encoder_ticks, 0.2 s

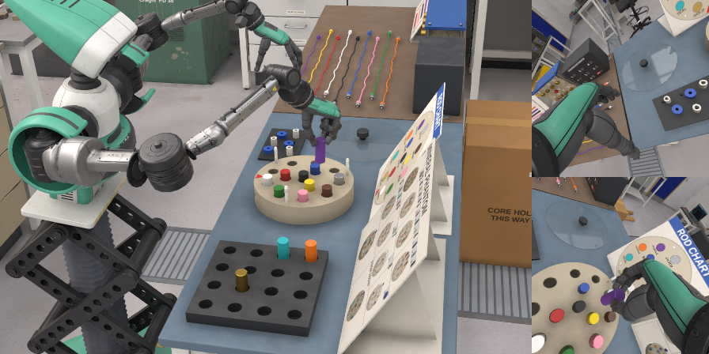R joints 103 15 -75 70 80 -71 15, 608 51 168, -1 -1 -100, 76 65 -1, 17, tips 15 31 124, 24 61 125, 7 64 125, -10 43 56, -22 42 51. L joints 100 100 -68 116 85 -78 25, 429 445 182, 0 0 -100, -99 -13 0, 96, tips 15 12 123, 21 -106 124, 4 -106 125, -13 -107 122, -28 -104 102. Torso joints 231. Base. Camera 849 -1539 1039, -20 83 -52, 98 20 -5
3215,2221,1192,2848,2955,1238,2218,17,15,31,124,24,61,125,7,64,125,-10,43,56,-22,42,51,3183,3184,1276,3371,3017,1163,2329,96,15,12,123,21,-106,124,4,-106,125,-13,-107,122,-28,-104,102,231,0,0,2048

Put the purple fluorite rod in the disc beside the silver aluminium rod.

3212,2103,1206,2685,2971,1262,2107,2,16,43,120,22,54,123,6,57,123,-10,43,56,-21,41,52,3183,3185,1276,3371,3018,1163,2329,96,15,12,123,21,-106,124,4,-106,125,-13,-107,122,-28,-104,102,231,0,0,2048
